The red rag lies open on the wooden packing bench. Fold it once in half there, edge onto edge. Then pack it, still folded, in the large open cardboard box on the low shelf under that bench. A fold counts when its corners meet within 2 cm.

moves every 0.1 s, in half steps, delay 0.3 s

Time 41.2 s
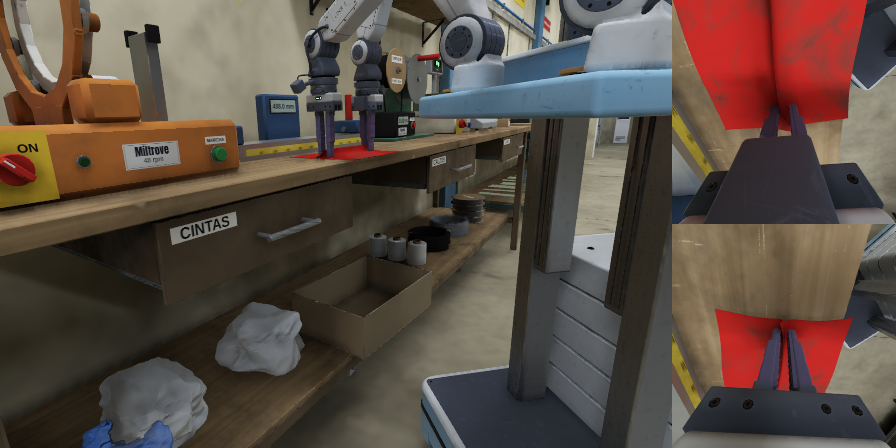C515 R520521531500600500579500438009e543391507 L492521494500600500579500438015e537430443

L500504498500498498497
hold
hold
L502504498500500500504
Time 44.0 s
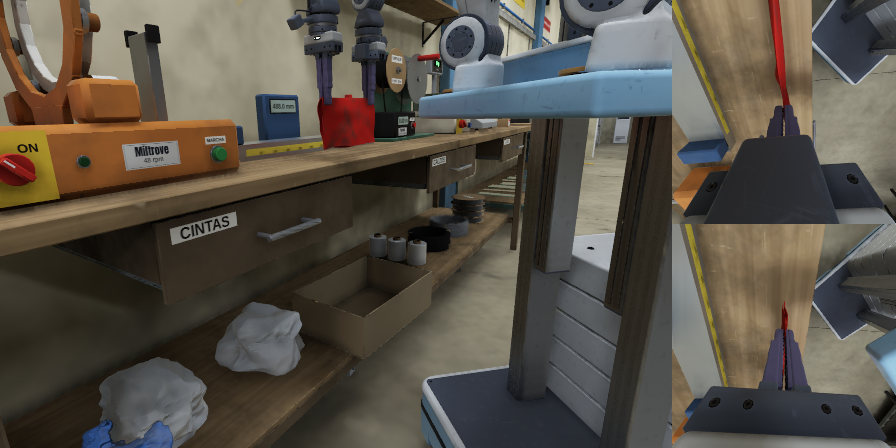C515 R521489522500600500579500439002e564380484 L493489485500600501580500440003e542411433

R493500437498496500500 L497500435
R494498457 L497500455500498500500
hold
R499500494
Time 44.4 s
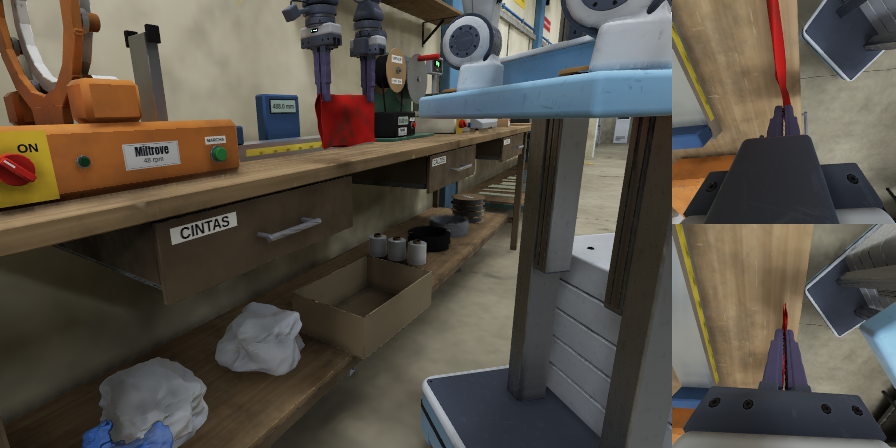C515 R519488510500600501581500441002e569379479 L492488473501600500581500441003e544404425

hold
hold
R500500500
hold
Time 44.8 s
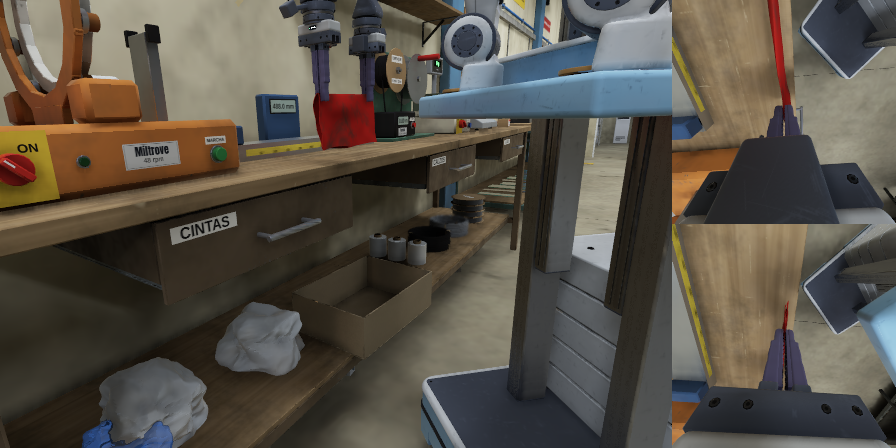C515 R519488505500600500581500442002e570379478 L492489467501600500581500442003e544401422

hold
hold
hold
hold
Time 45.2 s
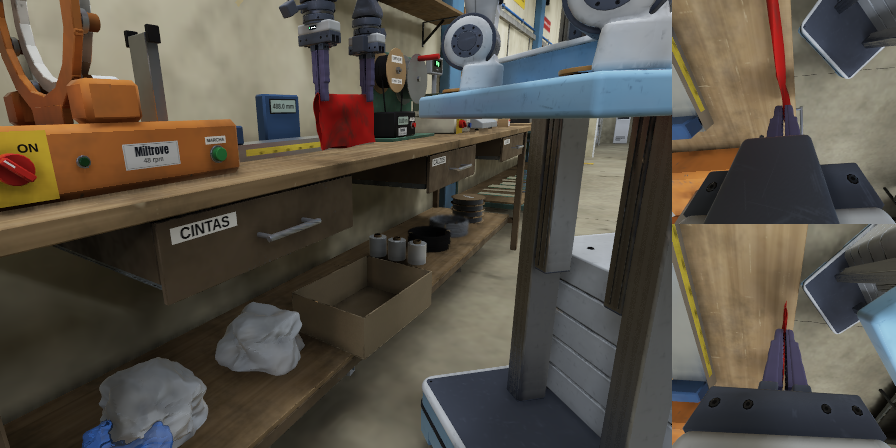C515 R519488505500600500581500442002e570379478 L492488467501600500581500442003e544401422

hold
hold
hold
hold
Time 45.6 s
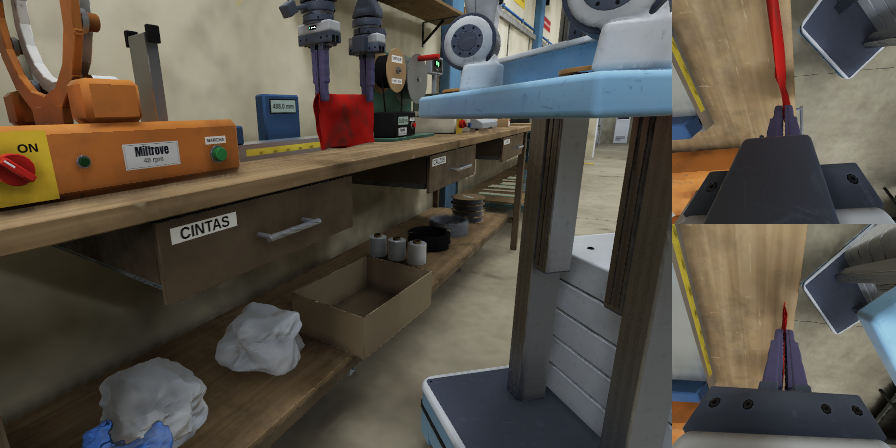C515 R519488505500600500581500442002e570379478 L492488467501600500581500442003e544401422

hold
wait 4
R493528505 L494528503
R485554510 L485554510
R468564521 L468564521
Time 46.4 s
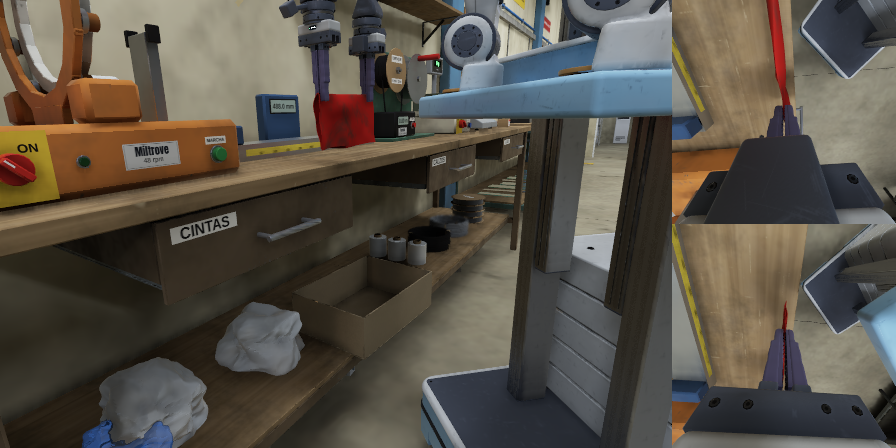C515 R519488505500600500581500442002e570379478 L492489467501600500581500442003e544401422

R454556531 L454556531
R448548537 L448548537
R448548539 L448548537
R450548535 L450550535
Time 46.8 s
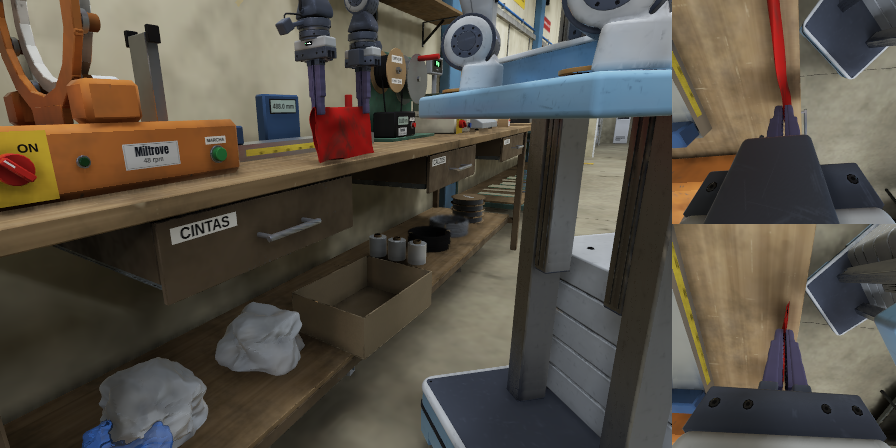C515 R515496507500600500581499442002e562380482 L488496469501600500581499442003e541405424

R452550533 L452552533
R454552531 L454554531
R457552530 L457552530
R461550526 L461550526
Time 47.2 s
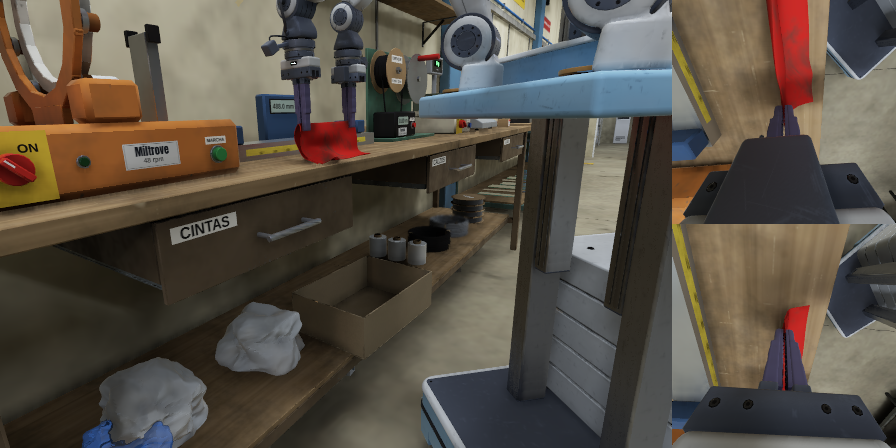C515 R506505513500600500581500442002e549384490 L480505476501600500581499442003e534417430

R467546525 L465546524
R472542521 L472542519
R476534518 L476536516
R485522510 L485524510
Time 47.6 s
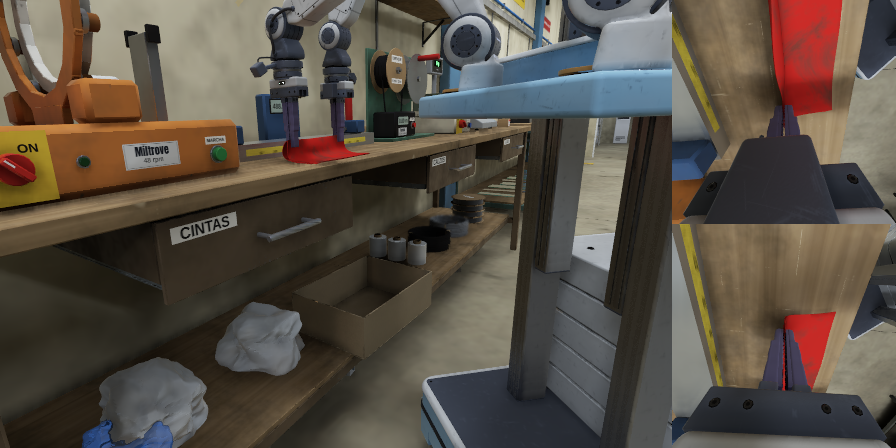C515 R499514518500600500581500442002e537390496 L473514481501600500581499442003e528432435

hold
hold
hold
hold
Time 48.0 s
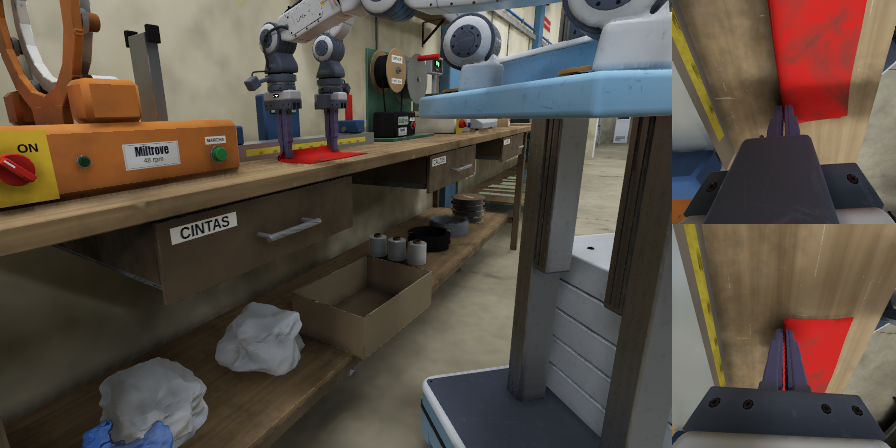C515 R496519521500600500581500442002e531394500 L469519483501600500581499442003e525445437

hold
R500498500500500500540 L500498500500500500540
R500494500500500500540 L500494500500500500540
R500488500500500500539 L500486500500500500540
R500480500 L500478500500500500515
R500468500 L500468500
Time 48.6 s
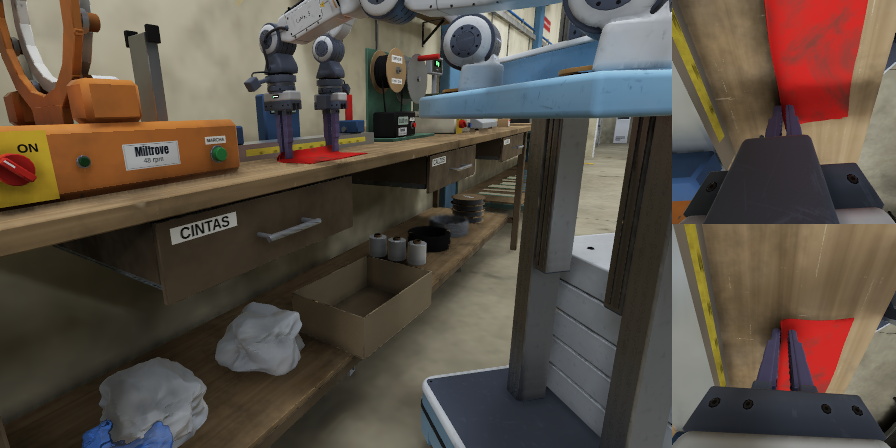C515 R495519521500600500581500442026e531394501 L469519483501600500581499442020e524446437

R500462500 L500462500
R500470500 L500470500
R500484500
L500496500
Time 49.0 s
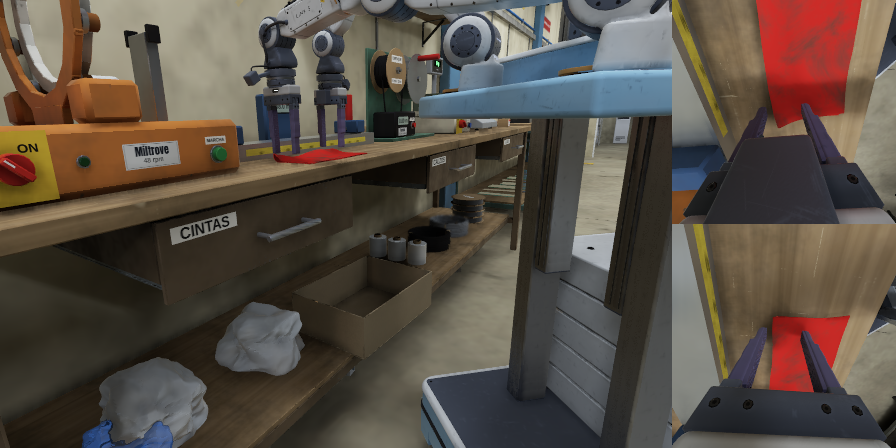C515 R496515521500600500581500442050e533393499 L469516483501600500581499442051e525445437

hold
hold
hold
R500512498500500500503 L500512500
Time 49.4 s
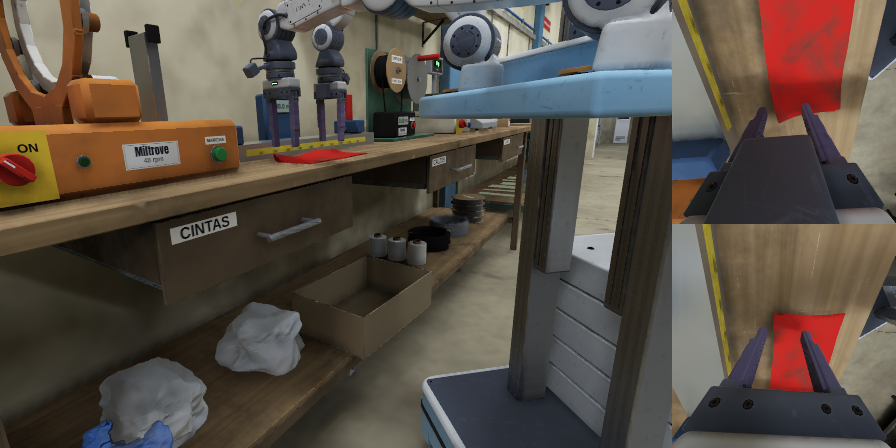C515 R495512521500600500581500442050e535391498 L469512484501600500581499442051e525444437

R500526498 L500526500
R500534498 L500534500
R500532500 L500532500
R500526500 L500526500
R500522500 L500522500
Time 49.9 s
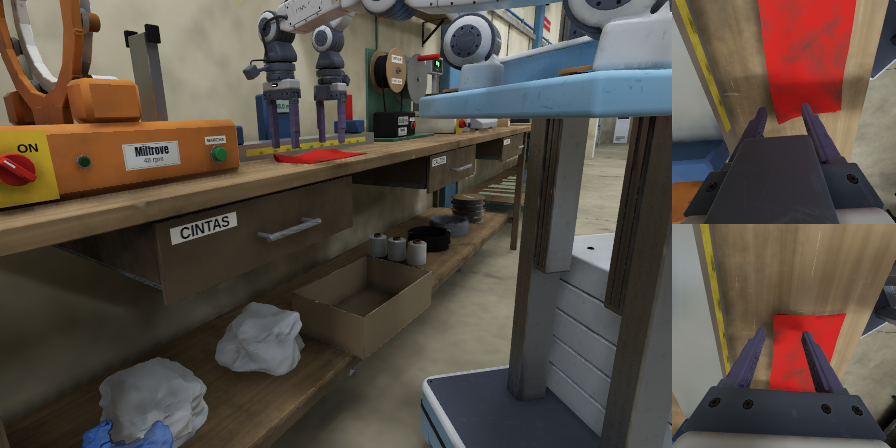C515 R495514521500600500581500442053e534392499 L469514484501600500581499442051e525445437

L500514500
R500506500
hold
hold
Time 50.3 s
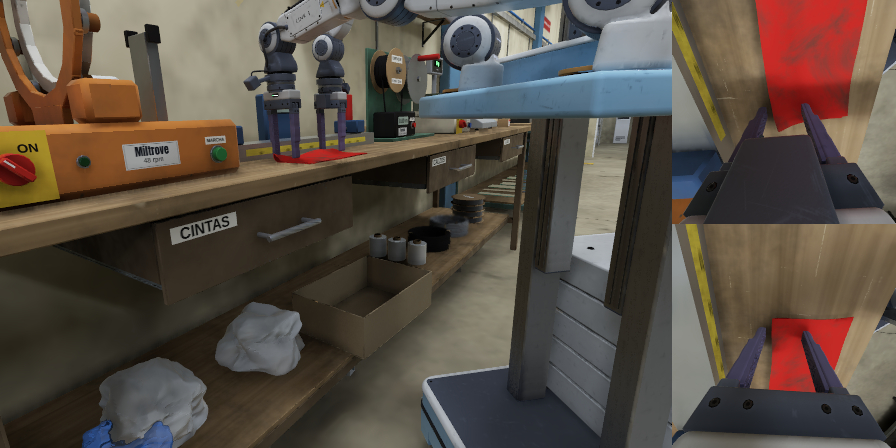C515 R495519521500600500581500442053e531394500 L469519484501600500581499442051e524447437

R500500500500500500493 L500500500502500500493
hold
R500500500500500500493 L500500500500500500493
hold
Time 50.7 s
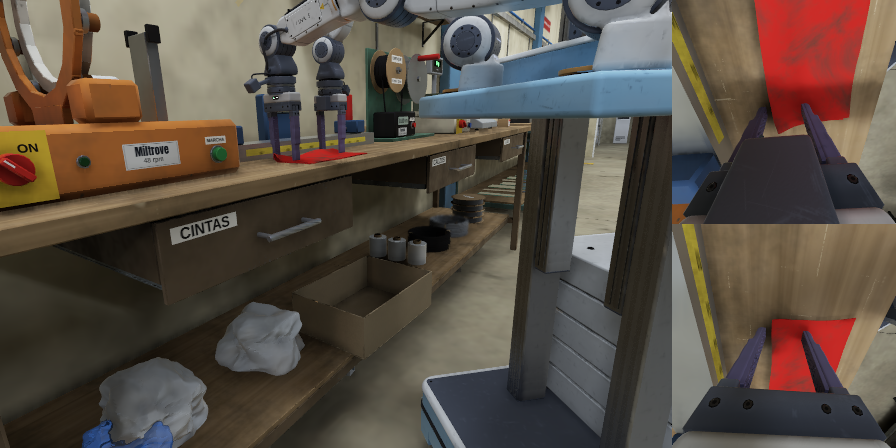C515 R495520521500600500581500442053e530395501 L469520484501600500581499442051e524447437

R500500500500500500493 L500500500500500500493
hold
R500500500500500500493 L500500500500500502493
hold
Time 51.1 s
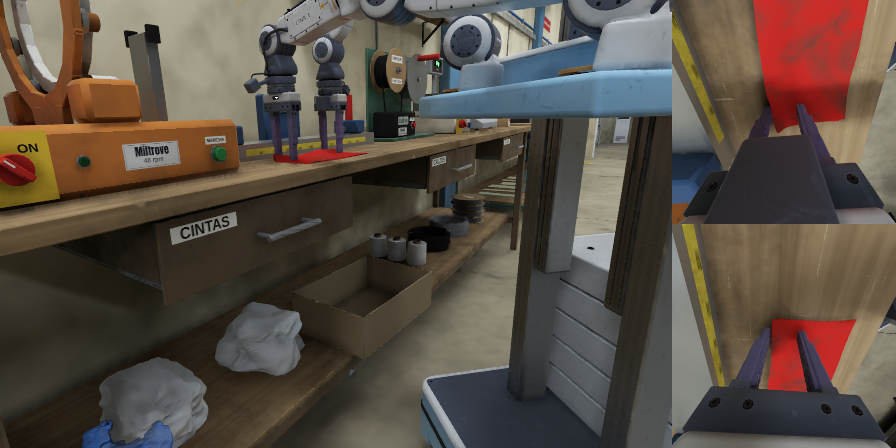C515 R495520521500600500581500442039e530395501 L469520484501600500581499442037e524447437

R500500500500500500493 L500500500500500500493
hold
R500500500500500500493 L500500500500500500494
hold
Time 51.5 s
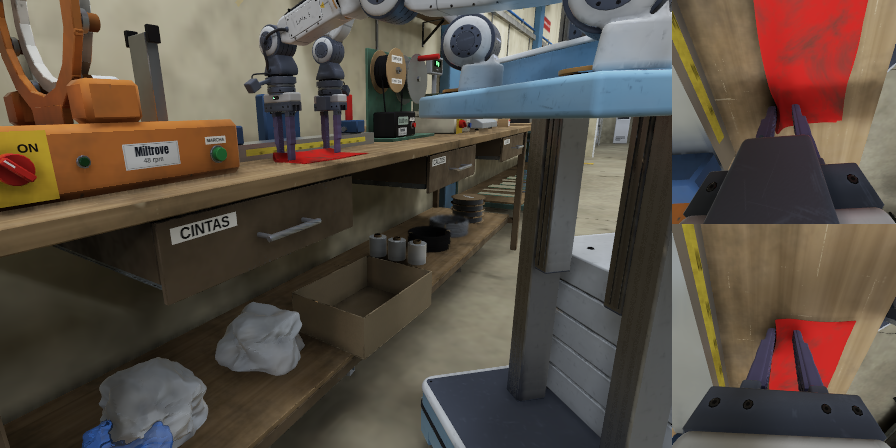C515 R495520521500600500581500442025e530395501 L469520484500600500581500442023e524446437

R500498500500500500496 L502500500500500500497
hold
R500498500500500500497 L500500500500500500497
hold
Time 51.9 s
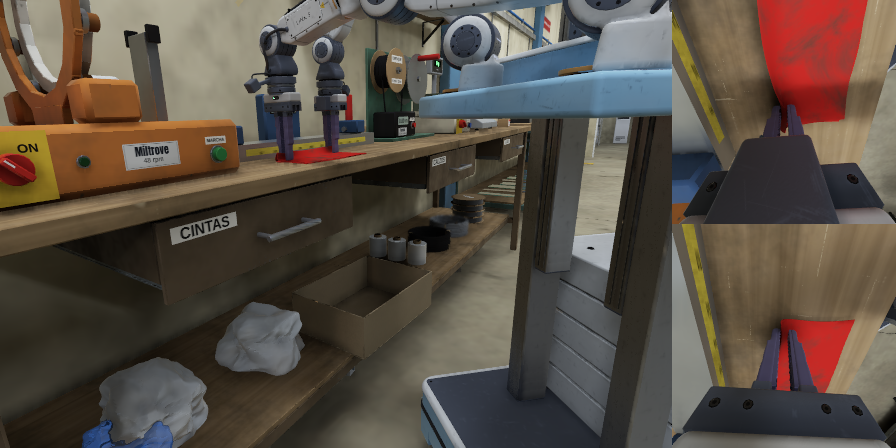C515 R495520521500600500581500442011e530395501 L469520484500600500581500442010e524446437

hold
L500500500500500500504
hold
R500500500500500500504
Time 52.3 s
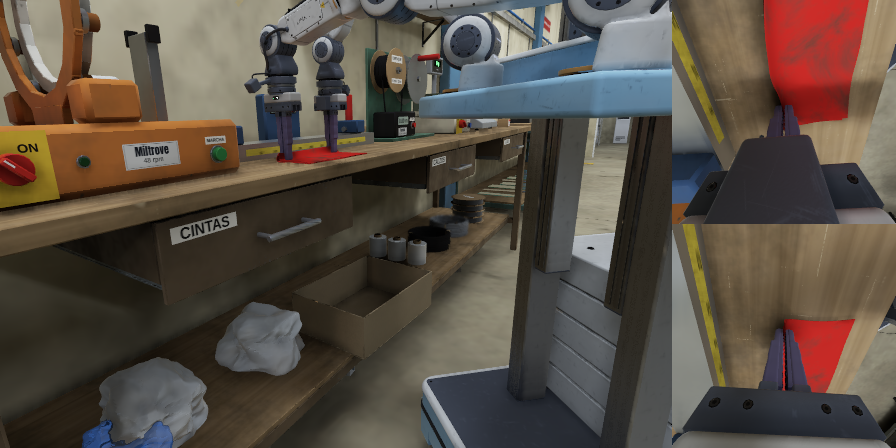C515 R495520521500600500581500442002e530395501 L469520484500600500581500442003e524446437

hold
hold
hold
hold
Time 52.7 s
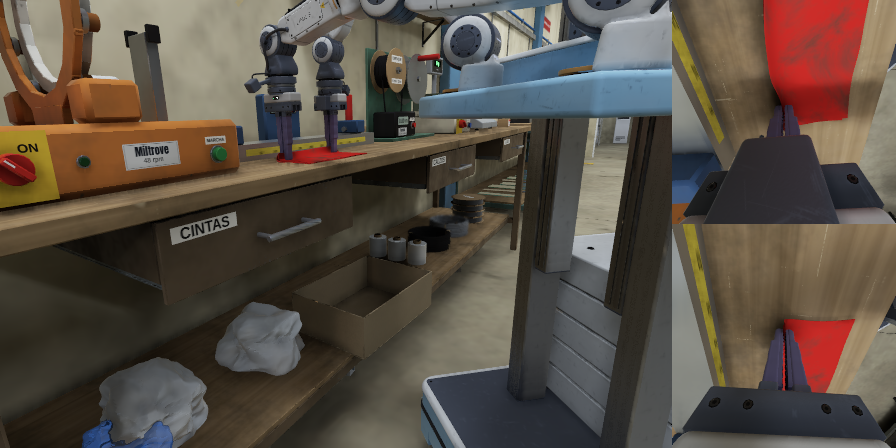C515 R495520521500600500581500442002e530395501 L469520484500600500581500442003e524446437

R511486493500500500490 L509486493500500500490
R520472486 L518470486
R528458481 L526456481
R533452477 L533450477
R537450476 L537448474
R541446472 L541444472
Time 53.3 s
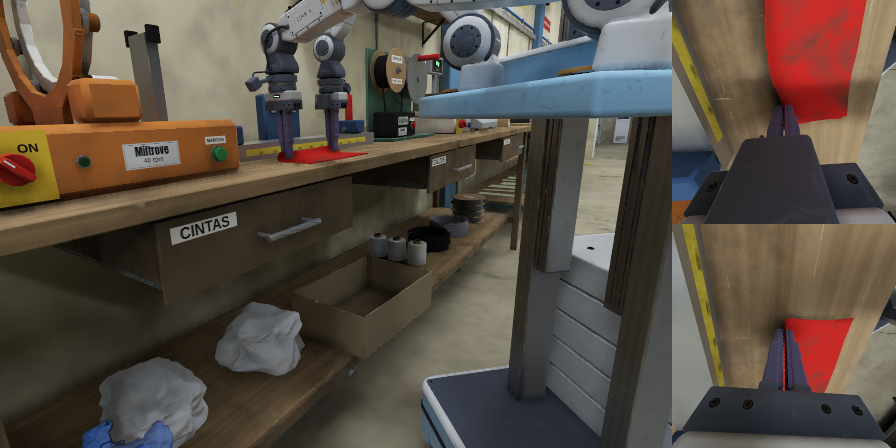C515 R497518520500600500581500442002e532393500 L470518483500600500581500442003e525442436

R544444468 L546442469
R546440467 L548440467
R548434467 L550434465
R548428467 L548428467
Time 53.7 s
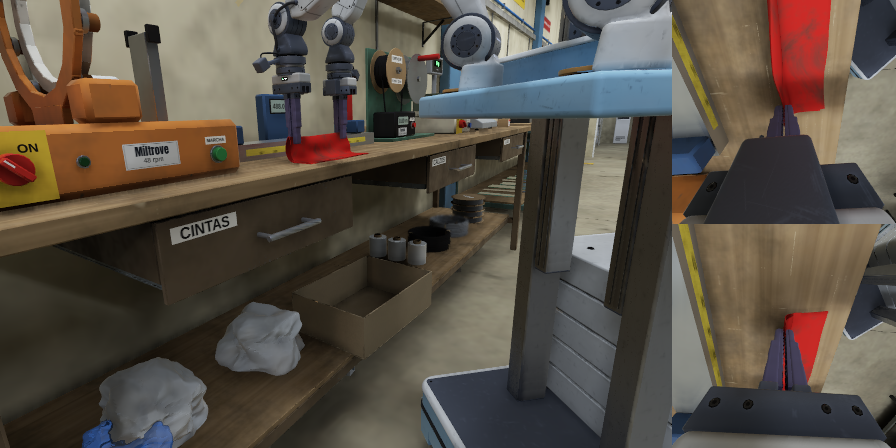C515 R502509516500600500581500442002e541387494 L476510478500600500581500442003e530426433

R548424465 L548424467
R546422463 L546422463500498500500
R543432454498494498500 L549430451500496500500
R542444444499490494500 L551442437500492500500
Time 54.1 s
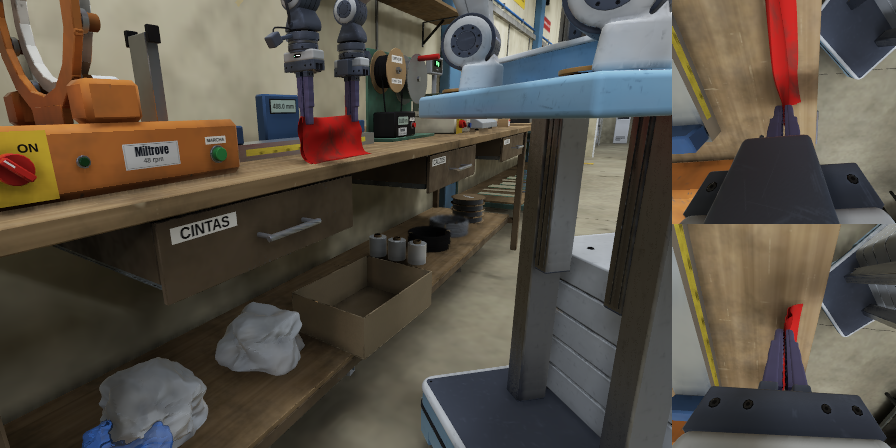C515 R510498510500600500581500442002e555382486 L484499473500600501581500442003e537411427

R539460434497486492500 L554460423500490500500
R538474426497484492500 L555474413500488500500
R534484421495480491500 L556484409500486500500
R533492419495480489500 L554492407500484500500
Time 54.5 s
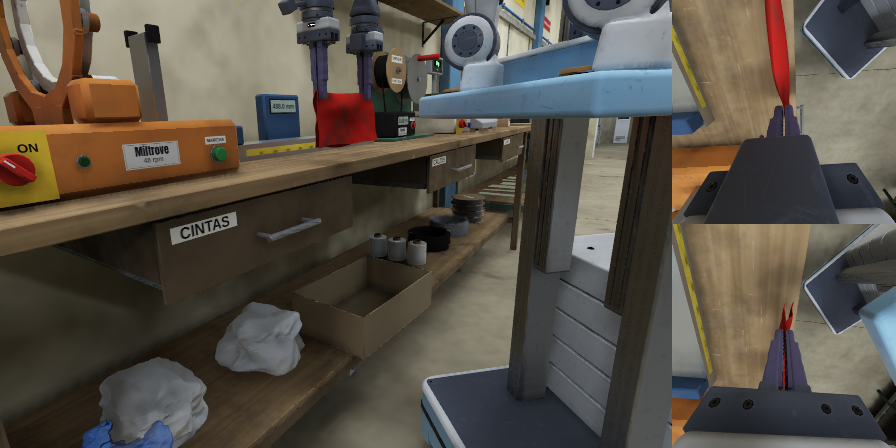C515 R518486503501600500583500444002e571379477 L492486465500600501582501443003e546399420

R531498419495478489500 L554496405500484500500
R529500417495478489500 L554500403500484502500
R527502416497478490500 L554502403500484502500
R527504416497478490500 L552504405500482502500
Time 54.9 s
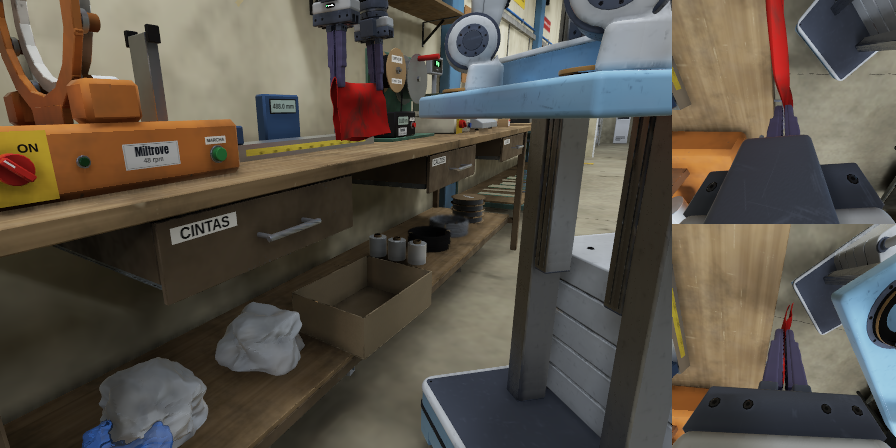C515 R524483490506600499588494453002e580380474 L501483450499600501587502450003e556389409

R525506418497476488500 L552506409500482502500
R521508420497474488500 L550508411500482502500
R514510423497474488500 L545510414500482502500
R511510431497476488500 L538510424500482500500
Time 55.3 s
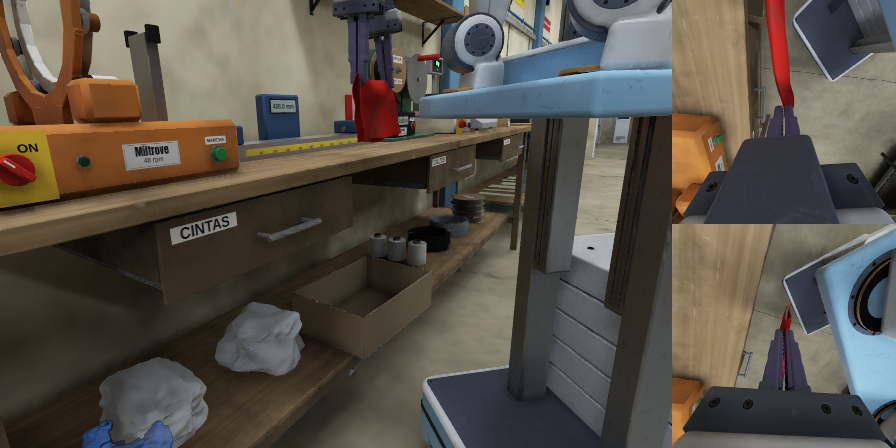C515 R528483475512599499593488465002e583380477 L510483433498600502591503459003e566383398

R509508455 L528508449
R505504476498492496500 L515504473498494500500
L505500492
hold
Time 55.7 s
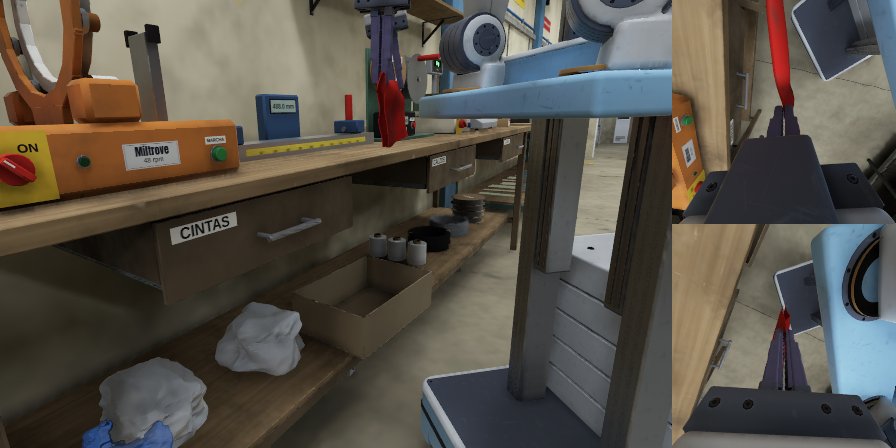C515 R531484462520598501596481480002e577379478 L518485418496600502595504469003e576380391

hold
hold
hold
hold
